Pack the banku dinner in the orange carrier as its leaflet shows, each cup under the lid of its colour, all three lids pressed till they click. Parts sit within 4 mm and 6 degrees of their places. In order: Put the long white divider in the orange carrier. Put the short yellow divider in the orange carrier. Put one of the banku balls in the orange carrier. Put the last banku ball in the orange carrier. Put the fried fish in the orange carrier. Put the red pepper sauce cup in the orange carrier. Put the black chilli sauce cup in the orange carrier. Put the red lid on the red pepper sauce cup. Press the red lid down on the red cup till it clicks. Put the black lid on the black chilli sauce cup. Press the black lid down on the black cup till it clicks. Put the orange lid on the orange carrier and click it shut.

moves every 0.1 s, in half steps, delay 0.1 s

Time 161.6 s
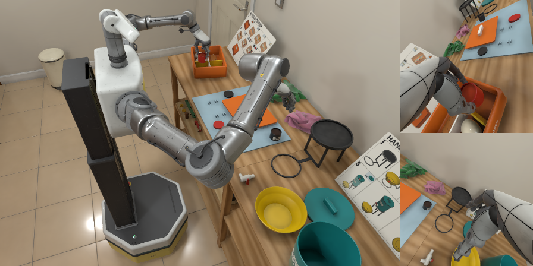C546 R567670446500600501596500529103t509490633i525612635m507613635r489613631e508646362 L504732640500600501413499550031t513483634i516421635m507452568r489453560e398686641

L498534501t499488499
L497546502t499488499
L498550501500500500500t499488498
L497552500t499488498i502512498
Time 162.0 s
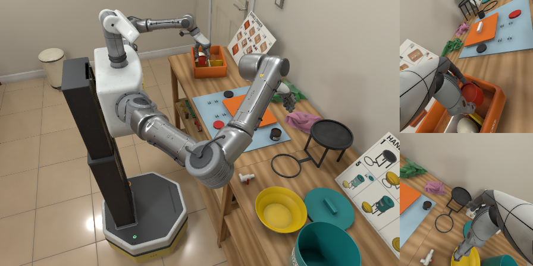C546 R567670446500600501596500529103t509490633i525612635m507613635r489613631e509646362 L504738641499600501413499549031t513484634i516421635m507452568r489453560e398690640

L497550500500500500500t499488498
L497538500t498488498
L499528498t499488499
L499520498t499488499
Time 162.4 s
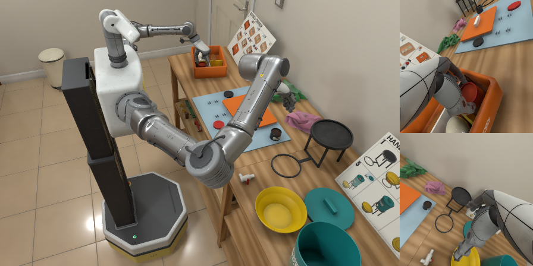C546 R567670446500600501596500529103t509490633i525612635m507613635r489613631e508646362 L504749641499600500413499549031t513483634i517421635m507452568r489453560e398696639

L499514498t499488499
L497508500t499488498
Lt499488498
Lt499488498
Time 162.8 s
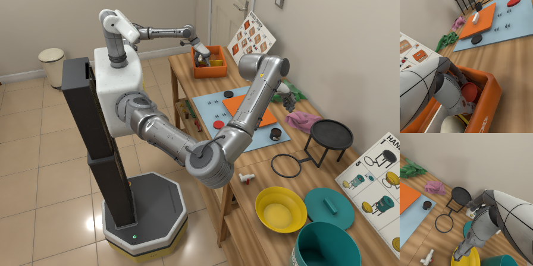C546 R567670446500600501596500529103t509490633i525612635m507613635r489613631e508646362 L504753641499600500413499549031t513484634i517421635m507452568r489453560e398698639

L498496497t499488498
Lt499491499i500509499
Lt500497500i500503500
L498498497t500501500i501500500
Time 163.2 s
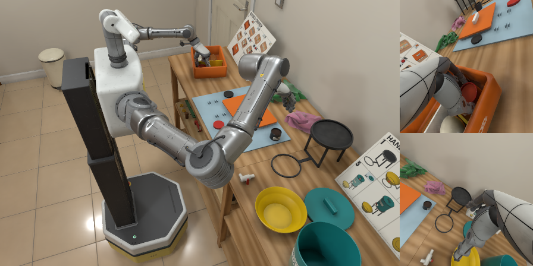C546 R567670446500600501596500529103t509490633i525612635m507613635r489613631e508646362 L504753641499600500413499549031t513484634i517420636m507452568r489453560e398698638

Li501500500
L499494498t500501500i500499500
L500482500
L499466498
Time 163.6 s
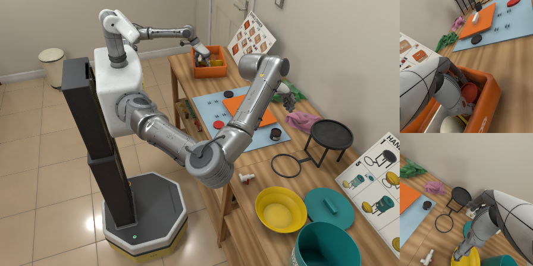C546 R567670446500600501596500529103t509490633i525612635m507613635r489613631e508646362 L504753641499600500413499549034t513486634i517419636m507452568r489453560e398698639

L498446497
L498432497t500499500i500497500m500501504r500502504
L502432499t500498500m500501506r500501505
L502446499t500498500i499498500m500500506r500501506
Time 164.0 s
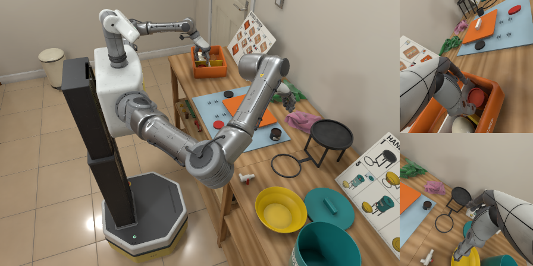C546 R567670446500600501596500529103t509490633i525612635m507613635r489613631e509646362 L504741641500600501413499549034t513485634i517417636m507453570r489454562e398692640

L500468500m500500507r500501506
Lt500499500m500500506
Lr500502504
Lm500500502
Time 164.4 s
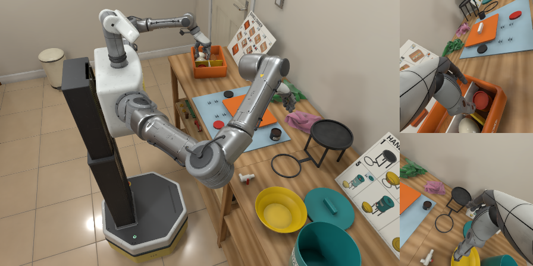C546 R567670446500600501596500529103t509490633i525612635m507613635r489613631e509646362 L505735641499600501413499549033t513484634i516416636m507453579r489455569e398689641

L499498496t500501500i500498500
L505498486t499505500i500494500
L510496480t499508500i500491500
L513496477t499507500
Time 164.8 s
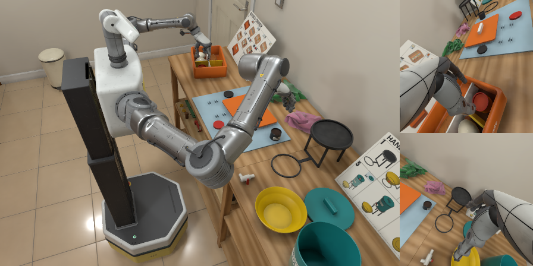C546 R567670446500600501596500529103t509490633i525612635m507613635r489613631e509646362 L505735639499600500413499549038t513486634i516412636m507453580r489457571e399689641

L515498473
L525500455
L539498434
L550498418
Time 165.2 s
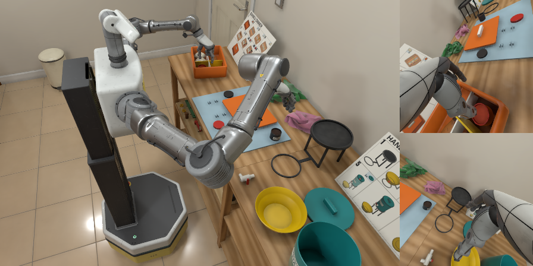C546 R567670446500600501596500529103t509490633i525612635m507613635r489613631e509646362 L511736631499600500413499549046t512492634i516407636m507453580r489457571e402691641

L555498408
L557496404
L559494403
L558494406
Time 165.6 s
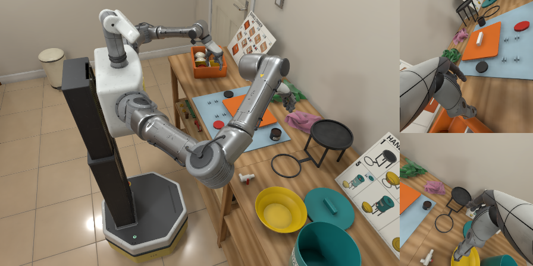C546 R567670446500600501596500529103t509490633i525612635m507613635r489613631e509646362 L523735612499600501413498549046t512492634i516407636m507453580r489457571e415697640

L557498407
L560498407
L561498406
L560498407
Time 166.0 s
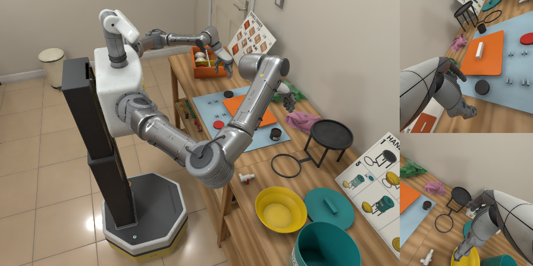C546 R567670446500600501596500529103t509490633i525612635m507613635r489613631e508646362 L536735592499600501413499549046t512492634i516407636m507453580r489457571e433705635

L558496409
L558494409500498497500
L558494406
L557498404
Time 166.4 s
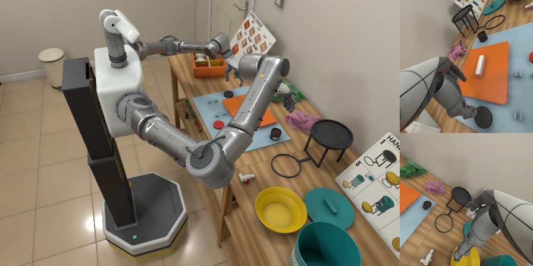C546 R567670446500600501596500529103t509490633i525612635m507613635r489613631e508646362 L550735572499600501413499549046t512492634i516407636m507453580r489457571e453710626

L554500404
L556500406499500498500
L558498409
L559498410
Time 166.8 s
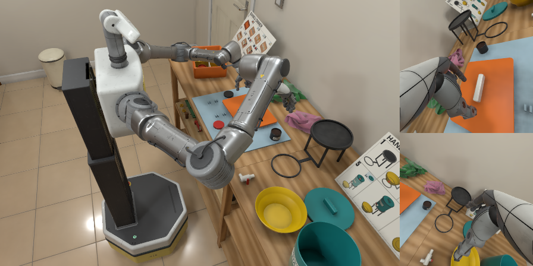C546 R567670446500600501596500529103t509490633i525612635m507613635r489613631e508646362 L563735551499600501413499548046t512492634i516407636m507453580r489457571e471712613

L559500410
L558500409
L556502410
L558500412
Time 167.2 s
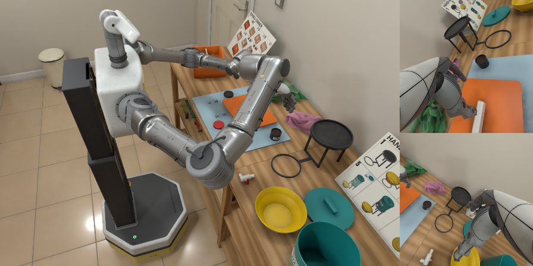C546 R567670445500600501596500529103t509490633i525612635m507613635r489613631e508646362 L576735530499600501413498549046t512492634i516407636m507453580r489457571e487711597

L558500412
L556500410
L555500408
L551514416500498497500
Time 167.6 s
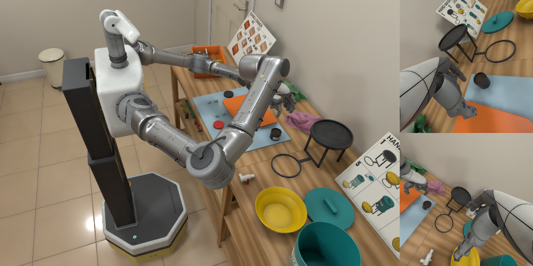C546 R567670446500600501596500529103t509490633i525612635m507613635r489613631e508646362 L589735510498600501413498549046t512492634i516407636m507453580r489457571e499707578

L543528428
L525536457
L510536487
L501522504
